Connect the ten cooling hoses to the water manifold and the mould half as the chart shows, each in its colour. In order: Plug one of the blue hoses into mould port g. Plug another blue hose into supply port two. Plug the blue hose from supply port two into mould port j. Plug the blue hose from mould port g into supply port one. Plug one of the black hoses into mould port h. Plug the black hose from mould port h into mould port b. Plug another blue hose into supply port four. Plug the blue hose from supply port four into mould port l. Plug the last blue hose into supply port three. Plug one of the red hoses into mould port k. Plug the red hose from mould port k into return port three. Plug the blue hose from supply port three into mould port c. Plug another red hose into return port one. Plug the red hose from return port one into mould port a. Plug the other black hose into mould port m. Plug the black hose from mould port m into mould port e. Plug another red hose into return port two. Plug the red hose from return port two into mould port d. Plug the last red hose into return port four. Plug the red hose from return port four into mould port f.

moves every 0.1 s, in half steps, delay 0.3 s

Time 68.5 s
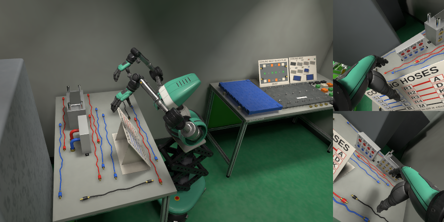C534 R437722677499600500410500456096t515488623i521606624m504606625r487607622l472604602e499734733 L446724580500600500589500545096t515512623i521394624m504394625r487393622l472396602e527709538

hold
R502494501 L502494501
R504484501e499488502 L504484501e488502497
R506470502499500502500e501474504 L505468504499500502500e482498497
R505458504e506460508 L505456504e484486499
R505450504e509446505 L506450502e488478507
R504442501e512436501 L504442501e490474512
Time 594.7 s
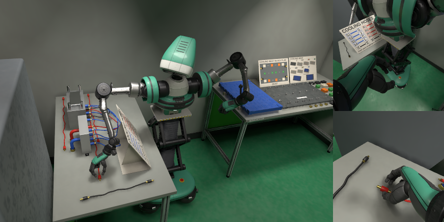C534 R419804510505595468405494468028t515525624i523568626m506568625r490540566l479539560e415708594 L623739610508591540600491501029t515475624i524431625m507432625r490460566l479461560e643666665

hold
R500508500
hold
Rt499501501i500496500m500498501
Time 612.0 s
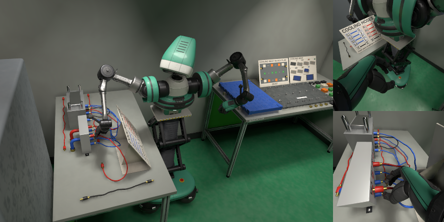C534 R403780576450587496517514598024t514526624i523565625m506565625r490543556l478541551e418682613 L623739610508591540600491501029t515475624i524431625m507432625r490460566l479461560e643666665

Rt501503500i501498500m501497500r500499506l501499506
Rt501506500i501496500m500495500l500500503
Rm500495500
R500500500t501505500i500496500m500494500
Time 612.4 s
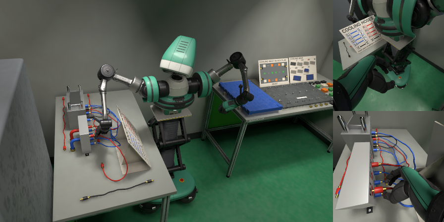C534 R403780576451587496517514598024t514527624i523566625m506566625r490541563l479539557e418682613 L623739610508591540600491501029t515475624i524431625m507432625r490460566l479461560e643666665

Rt501500500i500496500m500495500
Ri500496501m500494500
Ri500495500m500494499
Ri500494500m500494500
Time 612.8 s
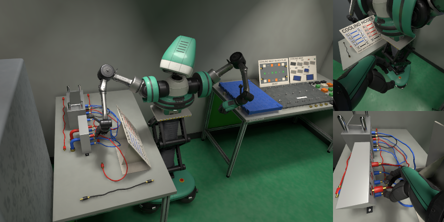C534 R403780576451587496517514598014t515531625i524561625m506559626r490541566l479539560e418682613 L623739610508591540600491501029t515475624i524431625m507432625r490460566l479461560e643666665

Ri500493500m500494500
Ri499494500m500494500
Ri499493498m500494499
Rt501507499i499496499m499497498
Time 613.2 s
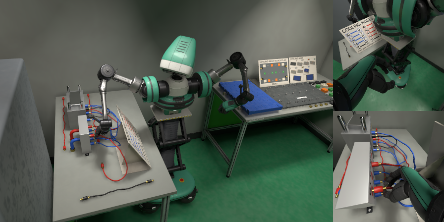C534 R403780576451587496517514598009t515529625i524555626m506553626r490541566l479539560e418682613 L623739610508591540600491501029t515475624i524431625m507432625r490460566l479461560e643666665

Rt501513497i499496498m499495497r500500498l500500498
Rt501512498i499497499m499497498r500500497l501500497
Rm500496498
Rr500500497l501501497
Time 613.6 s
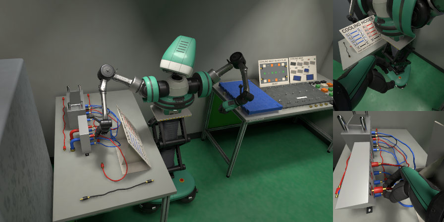C534 R403780576451587496517514598005t514529625i524550626m506549626r490541566l479539560e418682613 L623739610508591540600491501029t515475624i524431625m507432625r490460566l479461560e643666665

Ri499495498r500500497
Rt502510497m499495498l500500498
Rr500501497l500500498
R494500496
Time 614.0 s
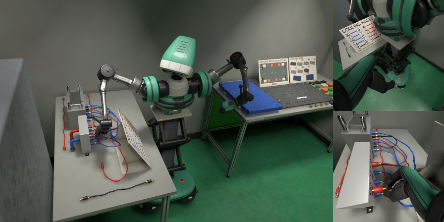C534 R403780576451587496517514598004t513531625i524550626m507549626r490541562l479540556e418682613 L623739610508591540600491501029t515475624i524431625m507432625r490460566l479461560e643666665

R487498494
R484498491t503510498r500501499l500501499
R481500490t503511498i498494498m500495498r500501499l500501499
R479502491t504512497m500494497r499501498l500501498
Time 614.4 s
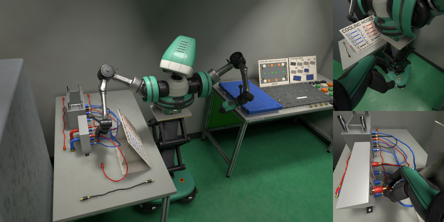C534 R403781576451587496517514598002t513532624i525550625m506548625r490541559l479540554e418682613 L623739610508591540600491501029t515475624i524431625m507432625r490460566l479461560e643666665

R477502492t504513497i497492497
R481500490t504514496i496490496m499492496l500501499
R483498489t505515496i496489496r500501499
R482496492
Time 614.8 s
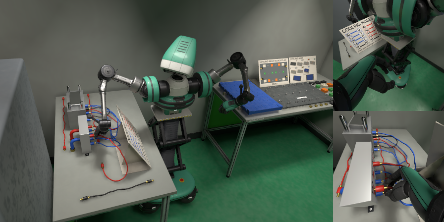C534 R402780575451587496517514598001t512534624i525552626m507549626r490542557l478541552e418683613 L624739610507591540600491501029t515475624i524431625m507432625r490460566l479461560e643666665

R481494496m499491496l500500499
R480498499t505514495
R483504500
R483502496
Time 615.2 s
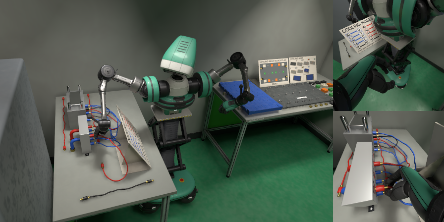C534 R401780575451587496517514598000t511536624i525553626m507549626r490543556l478542551e418683613 L624739610507591540600491501029t515475624i524431625m507432625r490460566l479461560e643666665

R488502492
R488500492
hold
hold
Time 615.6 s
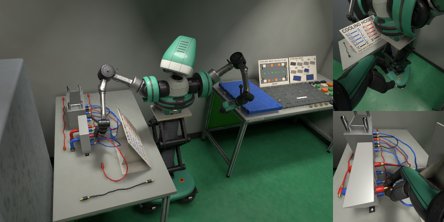C534 R401780575451587496517514598000t511535624i524551626m507548626r490543556l478542551e418683613 L624739610508591540600491501029t515475624i524431625m507432625r490460566l479461560e643666665

R495500498
R501500502
R506500504
R510498505
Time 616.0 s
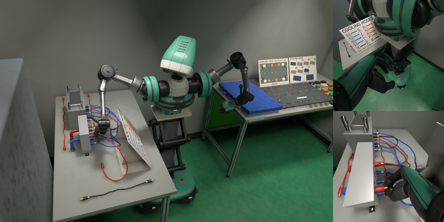C534 R401780575451587496517514598000t511534624i524551626m507548626r490543556l478542551e418683613 L624739610508591540600491501029t515475624i524431625m507432625r490460566l479461560e643666665

hold
R508498503
hold
hold
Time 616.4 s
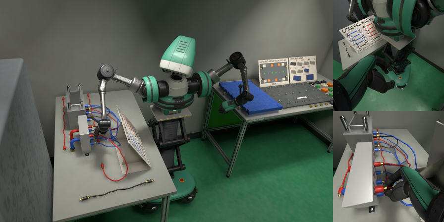C534 R401780575450587495517515597000t512534624i524550626m507547626r490543556l478542551e418682613 L623739610508591540600491501029t515475624i524431625m507432625r490460566l479461560e643666665

Rt505517495m498493496
Rt504511497i499497499m499500498r500499502l501500501
Rt504500499i501508500m499512499r500499503l501498505
Rt503493500i500513500m500520500r500498508l500499506
Rt502491500i500516500m499520500r500498507l501498507
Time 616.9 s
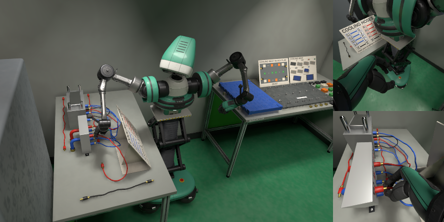C534 R401780575450587495517515597001t512534624i525551626m507548625r490543557l478542551e418682613 L623739610508591540600491501029t515475624i524431625m507432625r490460566l479461560e643666665

Rt501492500i499514499m500512500
Rt501496500i499507499m500504500r500499503
Rt500499501i499502500l500500501
R502494499t500501500r500500501
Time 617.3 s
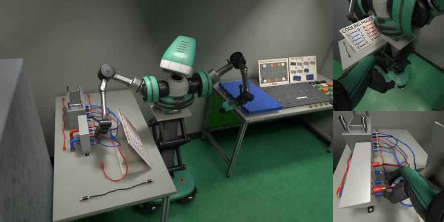C534 R402780576451587496517514598026t515526624i524566626m506568625r490540564l479539559e418682613 L624739610508591540600491501029t515475624i524431625m507432625r490460566l479461560e643666665

R511462502t500501500e504488522
R519428505
R516406507
R508408503
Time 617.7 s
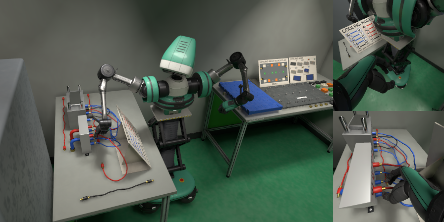C534 R403777576451587496517514598028t515525624i523568626m507569625r490540566l479539559e418681615 L623739610508591540600491501029t515475624i524431625m507432625r490460566l479461560e643666665

R503442501
R500478500
hold
hold
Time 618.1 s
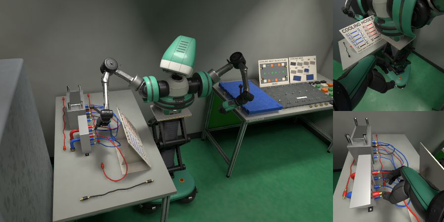C534 R405760577451587495517515598028t515525624i523568626m507569625r490540566l479539560e422674623 L624739610508591540600491501029t515475624i524431625m507432625r490460566l479461560e643666665

hold
hold
hold
hold
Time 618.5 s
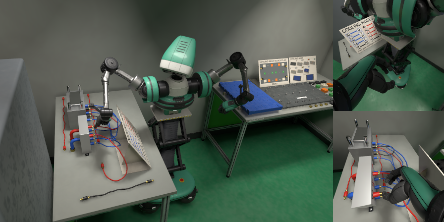C534 R405760577451587496517514598028t515525624i523568626m507569625r490540566l479539560e422674623 L623739610508591540600491501029t515475624i524431625m507432625r490460566l479461560e643666665

R498500501
hold
hold
hold
B501500499
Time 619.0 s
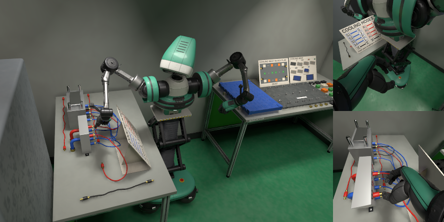C534 R405760577451587496517514598028t515525624i523568626m507569625r490540566l479539560e422674623 L623739610508591540600491501029t515475624i524431625m507432625r490460566l479461560e643666665

B506501496
B513503493
B520504489
R506498493 B526505484
B532506480
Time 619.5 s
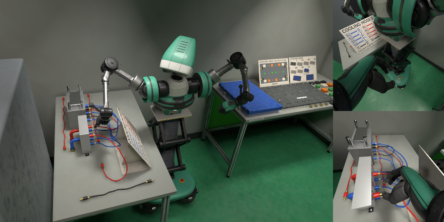C534 R405760577451587496518515597028t515525624i523568626m507569625r490540566l479539560e423674622 L624739608508591540600491500029t515475624i524431625m507432625r490460566l479461560e644666661

B536508478
B540508476
B544508473
B547509472
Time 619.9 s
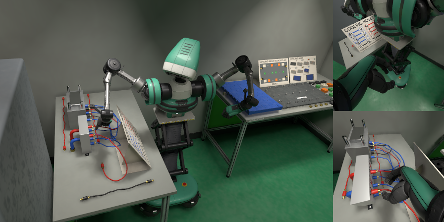C534 R409760572451587499523514596028t515525624i523568626m507569625r490540566l479539560e429674617 L629739591510591540599491495029t515475624i524431625m507432625r490460566l479461560e652666645

B549509471
B549509471
B548509471
B545509472
